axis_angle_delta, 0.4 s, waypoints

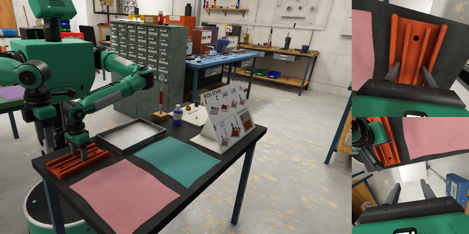R 577 -298 1029, -1 -1 -100, 100 -2 0, 56. L 474 -148 844, 1 0 -100, -100 -4 -1, 59. Base. Camera 1272 -530 1404, -57 72 -40, 77 64 6

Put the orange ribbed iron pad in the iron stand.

right position: 0.0 0.0 0.0
left position: 0.0 0.0 -0.2; rotation: -0.27 -0.95 0.18 0.1
base: 0.0 0.0 0.0
